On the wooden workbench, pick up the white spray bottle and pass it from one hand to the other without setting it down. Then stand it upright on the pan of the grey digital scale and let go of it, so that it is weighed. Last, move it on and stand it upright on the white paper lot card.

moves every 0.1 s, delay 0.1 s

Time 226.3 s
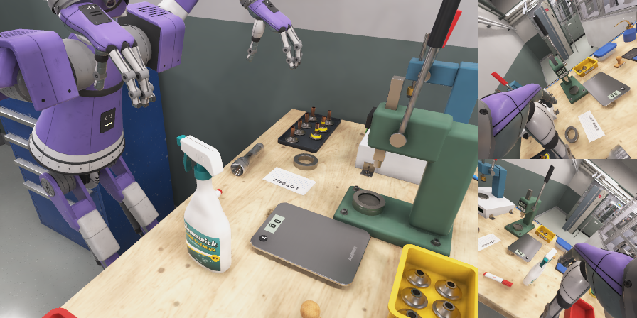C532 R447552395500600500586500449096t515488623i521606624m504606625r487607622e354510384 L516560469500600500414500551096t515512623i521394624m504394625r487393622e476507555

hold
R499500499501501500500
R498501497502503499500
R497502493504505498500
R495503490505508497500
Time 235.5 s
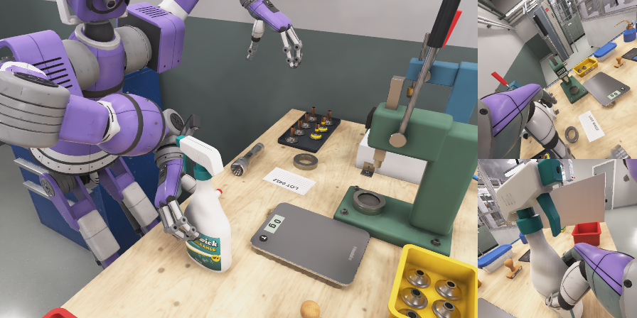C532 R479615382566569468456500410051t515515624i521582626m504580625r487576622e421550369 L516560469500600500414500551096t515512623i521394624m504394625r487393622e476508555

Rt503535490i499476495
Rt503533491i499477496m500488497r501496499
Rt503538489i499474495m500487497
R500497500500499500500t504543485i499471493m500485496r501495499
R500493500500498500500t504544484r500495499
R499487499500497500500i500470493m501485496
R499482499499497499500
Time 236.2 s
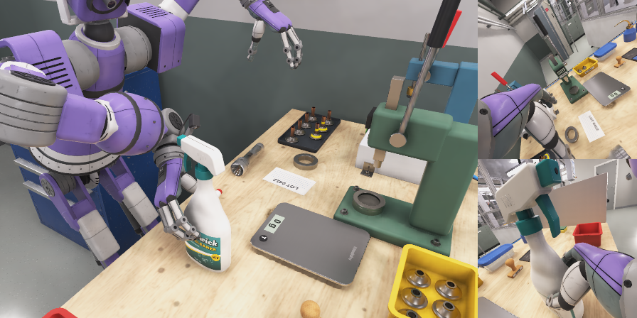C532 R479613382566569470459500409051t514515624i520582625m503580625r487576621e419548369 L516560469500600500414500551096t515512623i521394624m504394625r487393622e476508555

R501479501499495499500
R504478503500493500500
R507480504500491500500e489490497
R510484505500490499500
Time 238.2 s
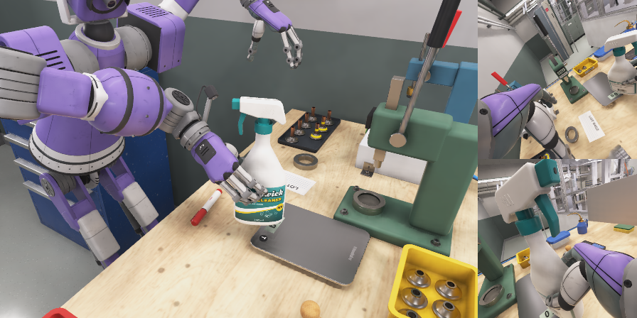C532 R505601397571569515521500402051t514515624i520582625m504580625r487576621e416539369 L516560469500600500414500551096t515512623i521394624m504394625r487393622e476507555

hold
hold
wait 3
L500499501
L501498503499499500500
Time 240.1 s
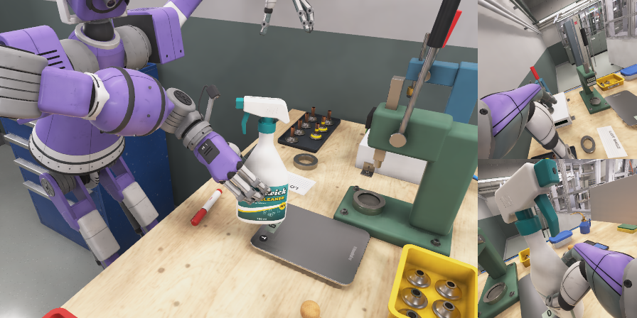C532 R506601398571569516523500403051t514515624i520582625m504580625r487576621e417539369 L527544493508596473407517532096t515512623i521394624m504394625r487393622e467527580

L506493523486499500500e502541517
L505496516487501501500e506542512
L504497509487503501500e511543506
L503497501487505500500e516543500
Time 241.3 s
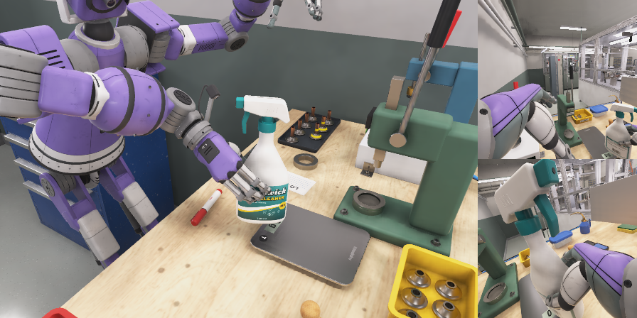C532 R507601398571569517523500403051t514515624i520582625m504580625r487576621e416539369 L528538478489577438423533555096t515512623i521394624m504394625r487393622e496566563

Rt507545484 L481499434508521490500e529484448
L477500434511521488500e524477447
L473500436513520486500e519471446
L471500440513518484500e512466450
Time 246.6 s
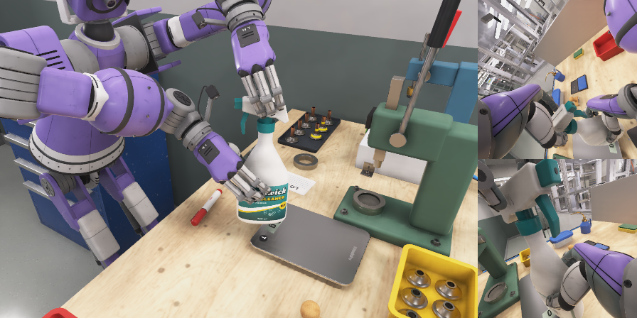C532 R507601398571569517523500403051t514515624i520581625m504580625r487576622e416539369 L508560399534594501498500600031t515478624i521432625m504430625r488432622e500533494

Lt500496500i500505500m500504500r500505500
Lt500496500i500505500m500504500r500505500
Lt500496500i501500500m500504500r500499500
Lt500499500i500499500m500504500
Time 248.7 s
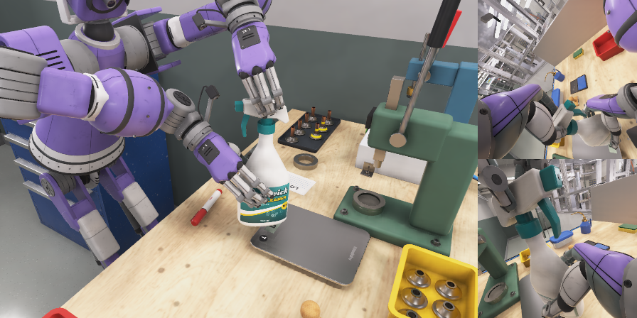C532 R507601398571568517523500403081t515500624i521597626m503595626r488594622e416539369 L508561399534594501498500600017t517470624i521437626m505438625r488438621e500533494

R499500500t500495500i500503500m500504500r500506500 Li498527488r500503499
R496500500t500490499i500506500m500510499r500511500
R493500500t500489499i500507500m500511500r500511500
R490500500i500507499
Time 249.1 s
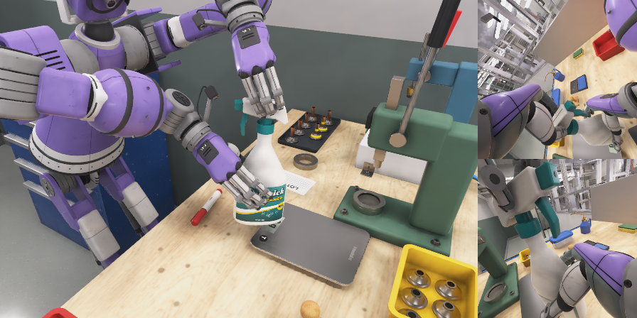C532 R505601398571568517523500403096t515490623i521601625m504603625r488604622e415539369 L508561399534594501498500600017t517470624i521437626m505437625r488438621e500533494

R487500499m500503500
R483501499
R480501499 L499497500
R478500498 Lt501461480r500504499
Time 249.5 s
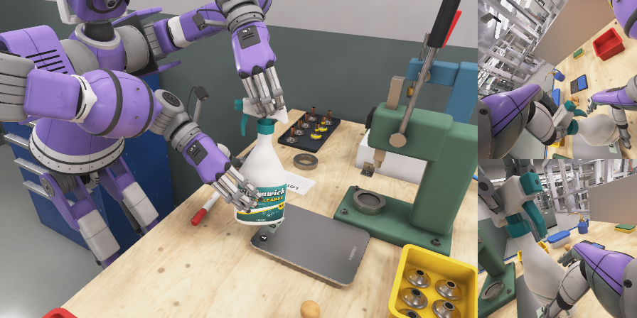C532 R500601398571568517523500403096t515487623i521604625m504606625r488607622e412539367 L508561399534594501498500600017t517470624i521437626m505437625r488438621e500533494

R478500498e482504492
R479501498
R480502498
R483501499
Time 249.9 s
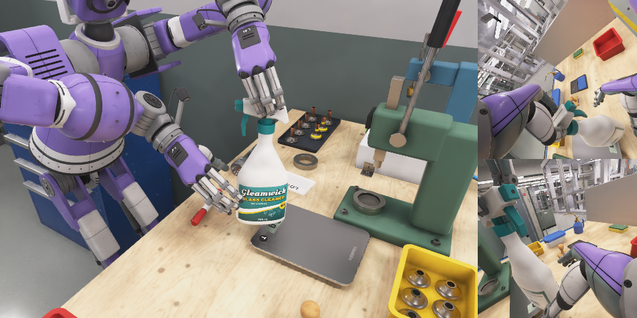C532 R490602397571568517523500403096t515487623i521604625m504606625r488607622e404541364 L508561399534594501498500600017t516470624i521437626m505437625r487438621e500533494

R486501500
R489500501
R492500500
hold
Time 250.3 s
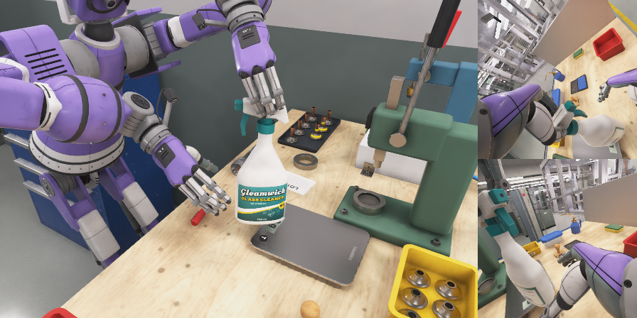C532 R485602397571568517523500403096t515487623i521604625m504606625r488607622e400541363 L508561399534594501498500600017t516470624i521437626m505437625r487438621e500533494

hold
Lt500461480
hold
hold
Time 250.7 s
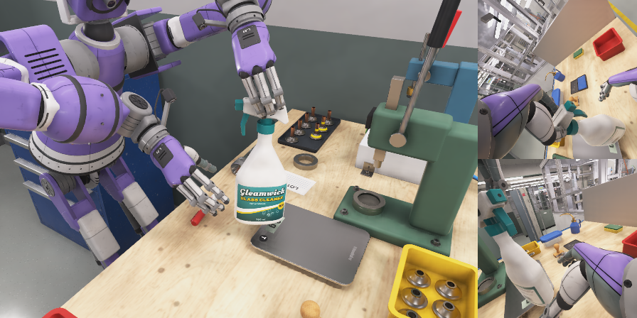C532 R485602397571568517523500403096t515487623i521604625m504606625r488607622e400541363 L508561399534594501498500600017t516470624i521437626m505437625r487438621e500533494

hold
hold
hold
hold
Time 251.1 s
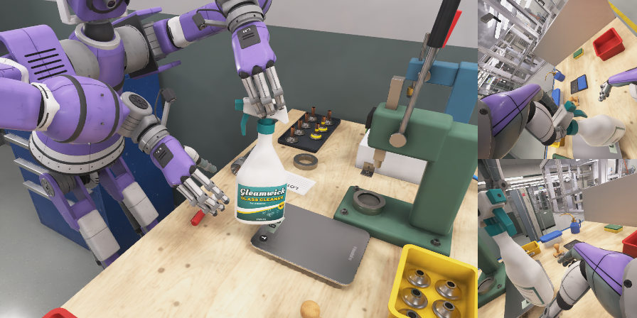C532 R485602397571568517523500403096t515487623i521604625m504606625r488607622e400541363 L508561399534594501498500600017t516470624i521437626m505437625r487438621e500533494

hold
hold
hold
hold
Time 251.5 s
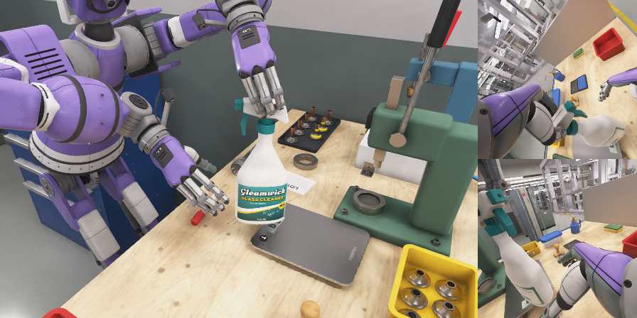C532 R485602397571568517523500403096t515487623i521604625m504606625r488607622e400541363 L508561399534594501498500600017t516470624i521437626m505437625r487438621e500533494

hold
hold
hold
hold
hold
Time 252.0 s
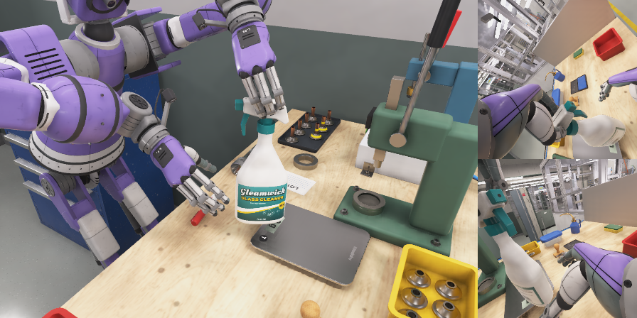C532 R485602397571568517523500403096t515487623i521604625m504606625r488607622e400541363 L508561399534594501498500600017t516470624i521437626m505437625r487438621e500533494

hold
hold
hold
Lt500461480m499513494r501505498
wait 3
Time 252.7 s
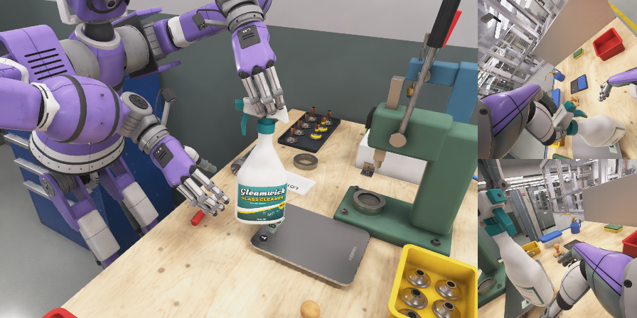C532 R485602397571568517523500403096t515487623i521604625m504606625r488607622e400541363 L508561399534594501498500600017t515470624i521437626m503437625r488438621e500533494

hold
hold
hold
hold
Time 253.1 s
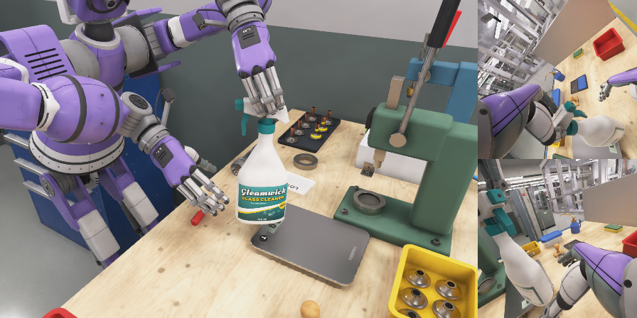C532 R485602397571568517523500403096t515487623i521604625m504606625r488607622e400541363 L508561399534594501498500600017t515470624i521437626m503437625r488438621e500533494

hold
hold
hold
hold
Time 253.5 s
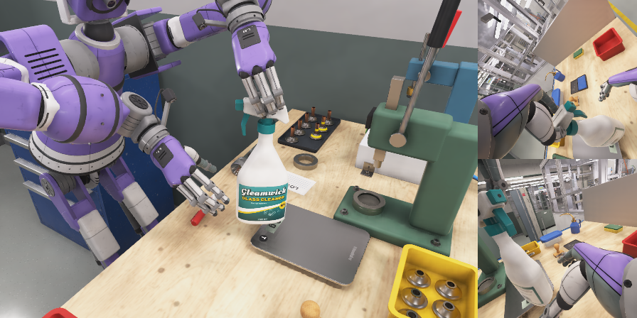C532 R485602397571568517523500403096t515487623i521604625m504606625r488607622e400541363 L508561399534594501498500600017t515470624i521437626m503437625r488438621e500533494

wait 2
L502498500
L504498499
L508498497
L510497496t499461481i499528487m501512495r501504499
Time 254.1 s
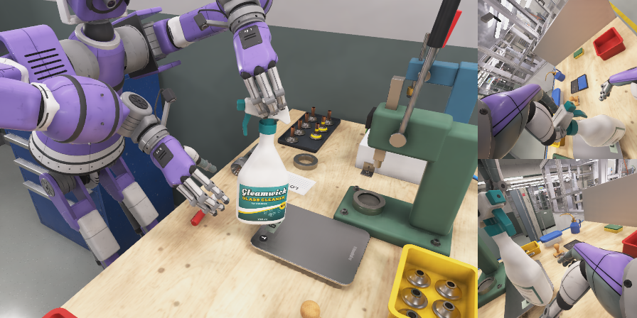C532 R485602397571568517523500403096t515487623i521604625m504606625r488607622e400541363 L509561399534594501498500600017t515470624i521437626m503437625r488438621e500533494

L514497495
L516497495
L516498495
L516499495
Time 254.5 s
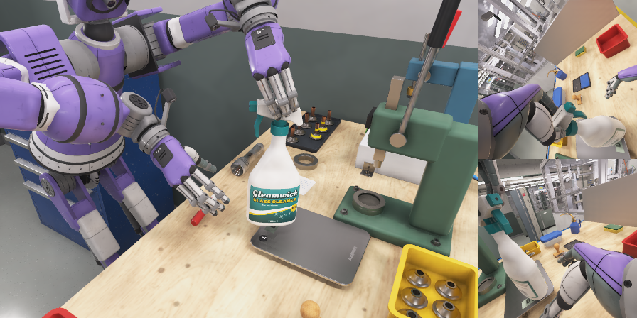C532 R485602397571568517523500403096t515487623i521604625m504606625r488607622e400541363 L515561397534594501498500600017t514470624i519437626m503437625r488437621e499535491

L516500495
L517500495
L516500494
L516501494e496501493
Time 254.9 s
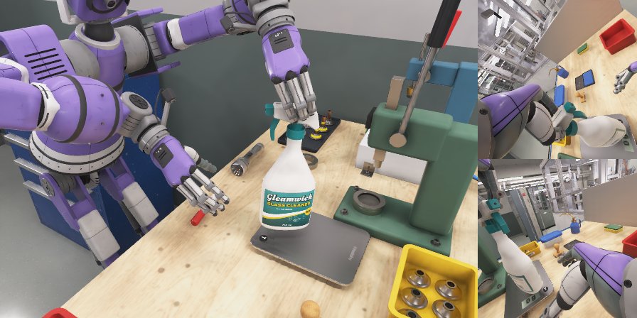C532 R485602397571568517523500403096t515487623i521604625m504606625r488607622e400541363 L522562395534594501498500600017t514470624i519438625m503437625r488437621e499536489

L515502494e496501491
L516503496e497503492
L515505496e497504491
L515504496
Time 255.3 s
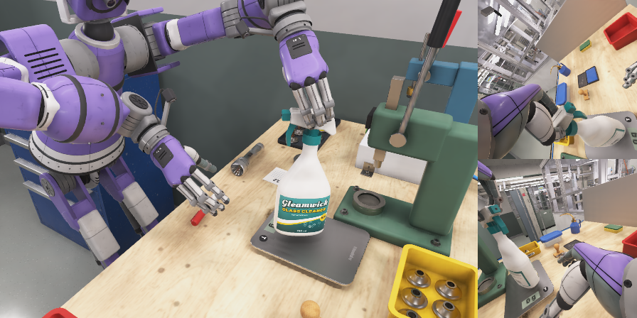C532 R485602397571568517523500403096t515487623i521604625m504606625r488607622e400541363 L529564392534594501498500600017t513470624i519438625m503437625r488437621e497538484

L512503496
L510503496
L507502498t502461481r500505498
L505501499
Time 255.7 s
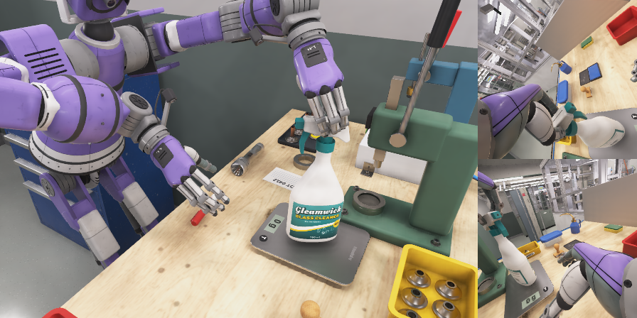C532 R485602397571568517523500403096t515487623i521604625m504606625r488607622e400541363 L535567390534594501498500600017t513470624i519438625m503437625r488437621e496540481

L502498500
hold
L499497500
hold
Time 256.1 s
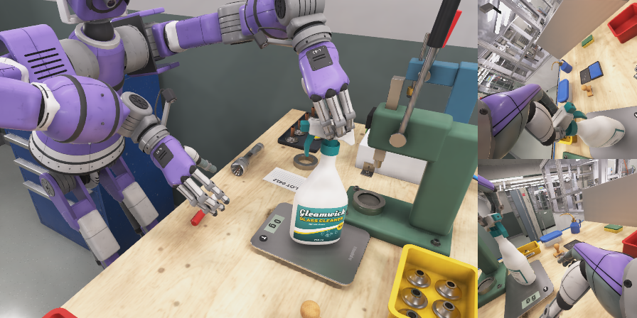C532 R485602397571568517523500403096t515487623i521604625m504606625r488607622e400541363 L536567390534594501498500600017t513470624i519438625m503437625r488437621e496540480

hold
hold
hold
hold
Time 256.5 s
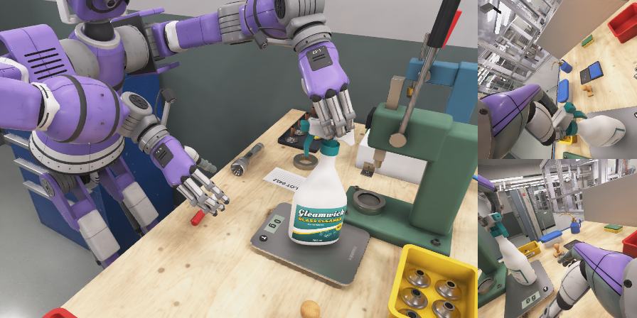C532 R485602397571568517523500403096t515487623i521604625m504606625r488607622e400541363 L536567390534594501498500600017t513470624i519438625m503437625r488437621e496540480

hold
hold
hold
hold
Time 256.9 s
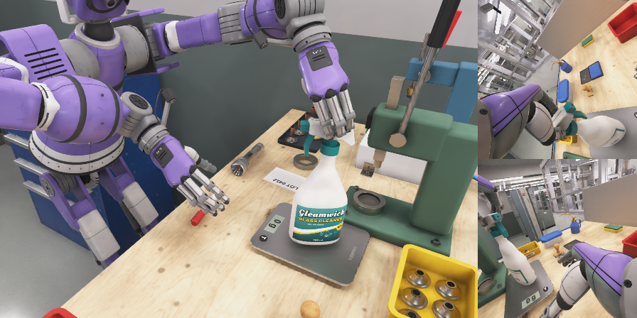C532 R485602397571568517523500403096t515487623i521604625m504606625r488607622e400541363 L536567390534594501498500600017t513470624i519438625m503437625r488437621e496540480

hold
hold
hold
hold
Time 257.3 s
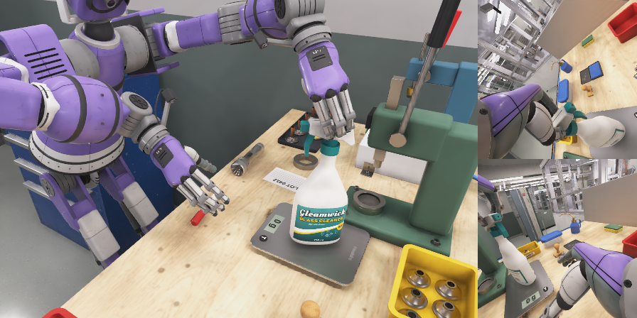C532 R485602397571568517523500403096t515487623i521604625m504606625r488607622e400541363 L536567390534594501498500600017t513470624i519438625m503437625r488437621e496540480

hold
L499498500
L499499500
L499500500t503461481r500504499
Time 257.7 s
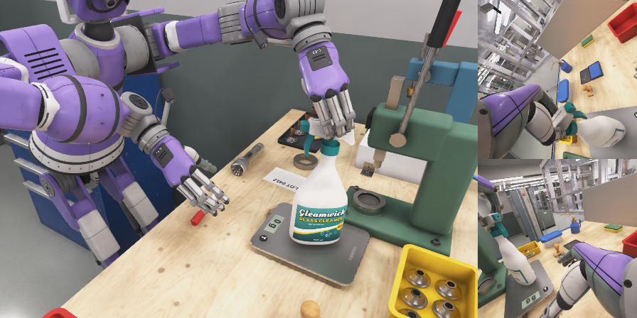C532 R485602397571568517523500403096t515487623i521604625m504606625r488607622e400541363 L536567390534594501498500600017t513470624i519438625m503437625r488437621e496540480

L499501500
L499501500
L499500501
L499499501
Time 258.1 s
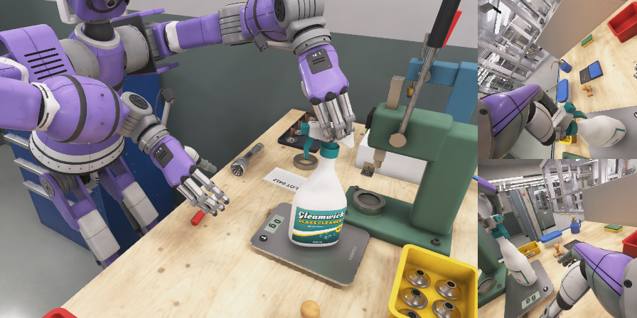C532 R485602397571568517523500403096t515487623i521604625m504606625r488607622e400541363 L536569390534594501498500600017t514470624i519438625m503437625r487437621e496541481

L499499501
L499500500
hold
L499500500
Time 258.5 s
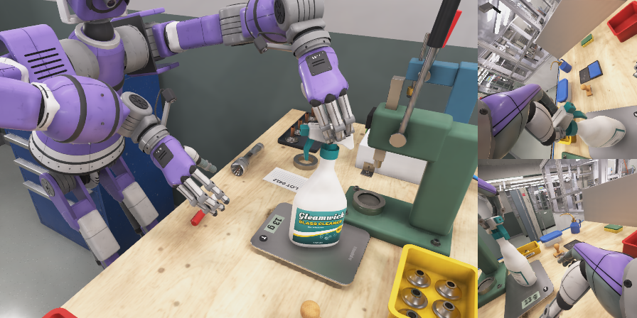C532 R485602397571568517523500403096t515487623i521604625m504606625r488607622e400541363 L536569390535594501498500600017t514470624i519438625m503437625r487437621e497541481

hold
L500501500
L500501500
hold
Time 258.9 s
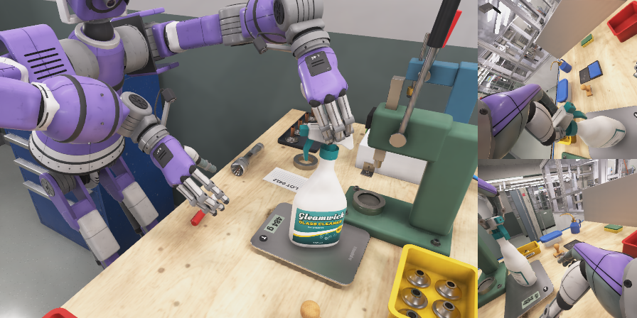C532 R485602397571568517523500403096t515487623i521604625m504606625r488607622e400541363 L536569390535594501498500600017t514470624i519438625m503437625r487437621e496542481

hold
L500501501
hold
hold
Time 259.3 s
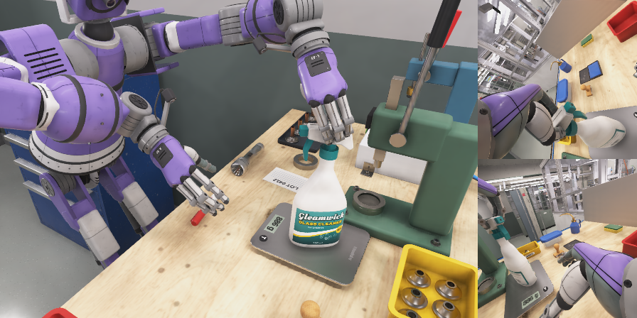C532 R485602397571568517523500403096t515487623i521604625m504606625r488607622e400541363 L535569390535594501498500600017t514470624i519438625m503437625r487437621e497542481

hold
hold
hold
hold
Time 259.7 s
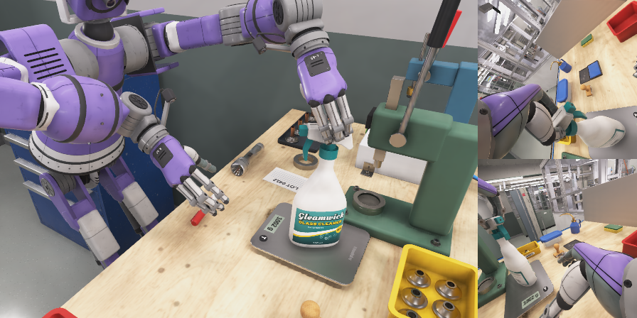C532 R485602397571568517523500403096t515487623i521604625m504606625r488607622e400541363 L535569390535594501498500600017t514470624i519438625m503437625r487437621e497542481

hold
hold
hold
R500500500
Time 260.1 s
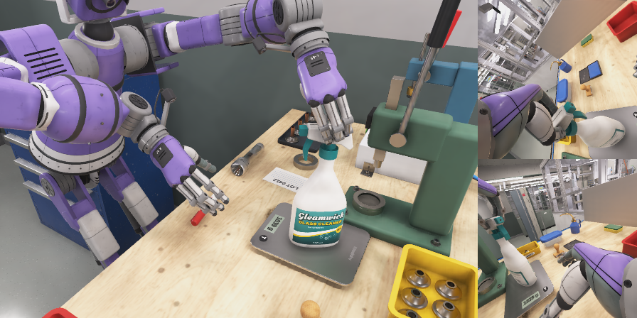C532 R485602397571568517523500403096t515487623i521604625m504606625r488607622e400541363 L535569390535594501498500600017t514470624i519438625m503437625r487437621e497542481

hold
hold
hold
hold
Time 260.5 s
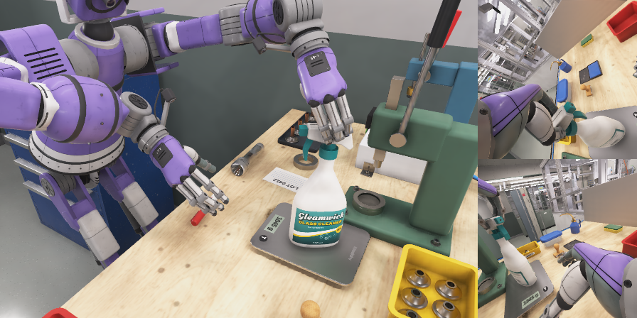C532 R485602397571568517523500403096t515487623i521604625m504606625r488607622e400541363 L535569390535594501498500600017t514470624i519438625m503437625r487437621e497542481

hold
hold
hold
hold
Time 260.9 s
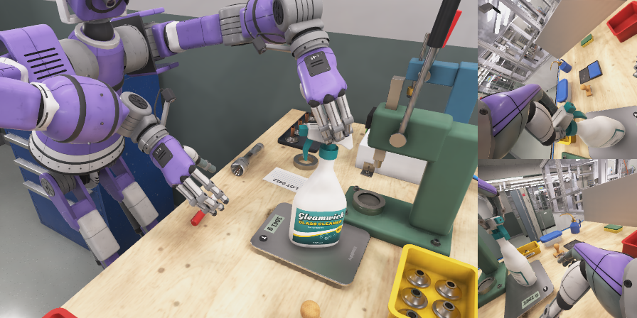C532 R485602397571568517523500403096t515487623i521604625m504606625r488607622e400541363 L535569390535594501498500600017t514470624i519438625m503437625r487437621e497542481

hold
hold
hold
hold
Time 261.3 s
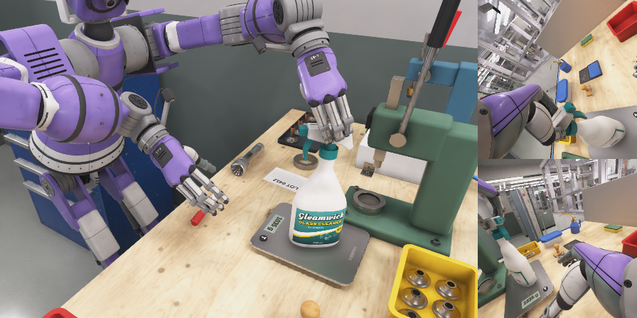C532 R485602397571568517523500403096t515487623i521604625m504606625r488607622e400541363 L535569390535594501498500600017t514470624i519438625m503437625r487437621e497542481

hold
hold
hold
hold
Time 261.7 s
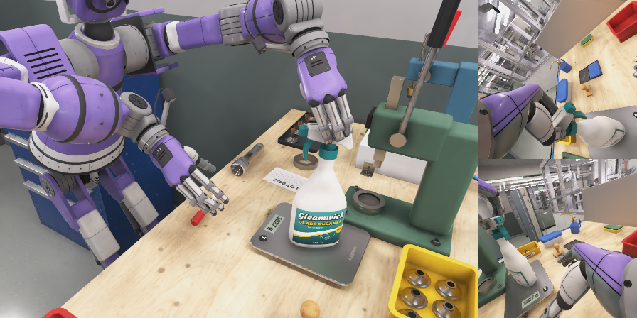C532 R485602397571568517523500403096t515487623i521604625m504606625r488607622e400541363 L535569390535594501498500600017t514470624i519438625m503437625r487437621e497542481

hold
Lt502477492i501517494m501507497r500502499
Lt500498500i500502500m500501500r500501500
Lt500501500i500499500m500499500r500499500
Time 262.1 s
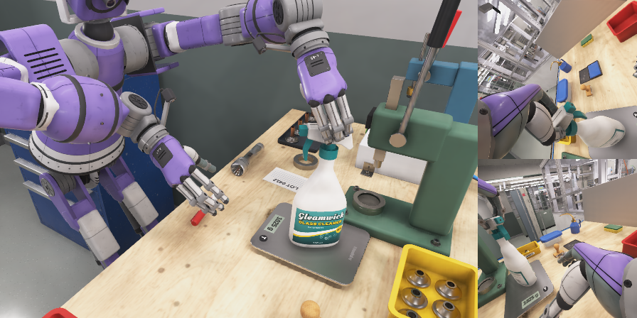C532 R485602397571568517523500403096t515487623i521604625m504606625r488607622e400541363 L535569390535594501498500600018t514471624i520437626m503437625r487437621e497542481

Lt499501500i499498500m500498500r500498500
Lt500501500i500498500m500498500r500497500
Lt500502500i500498500m500497500r500497500
Lt500506500i500493500m500493500r500492500
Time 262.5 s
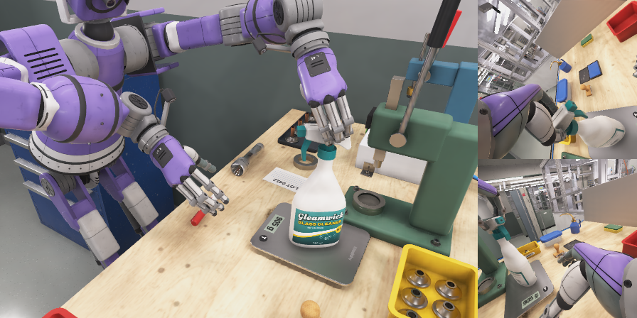C532 R485602397571568517523500403096t515487623i521604625m504606625r488607622e400541363 L536570390535594501498500600023t514473624i519434626m503435625r487434621e497542481

Lt501511500i501489500m500488500r500488500
hold
Lt501505500i501495499
Lm501499500
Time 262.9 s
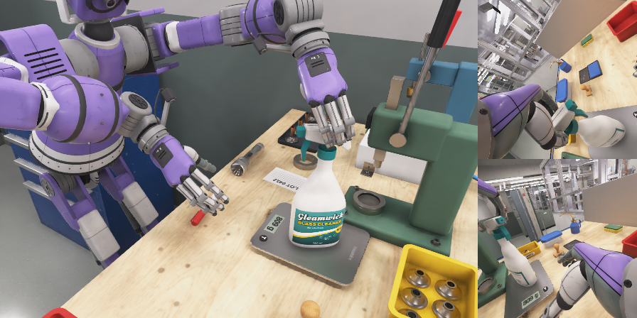C532 R485602397571568517523500403096t515487623i521604625m504606625r488607622e400541363 L536570390534594501498500600045t515483624i520424626m503423625r487423621e497542481

Li501499500
Lt500503500i501496500m500497500r500497500
L499497500t500507500i500493500m500493500r500493500
L498494499i500494500
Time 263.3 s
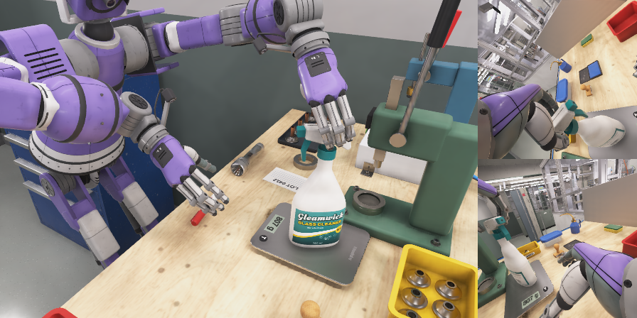C532 R485602397571568517523500403096t515487623i521604625m504606625r488607622e400541363 L536569390534594501498500600049t515485624i521421625m504421625r487420621e497542481

L497491499
L496490500
L495487501
L494485501
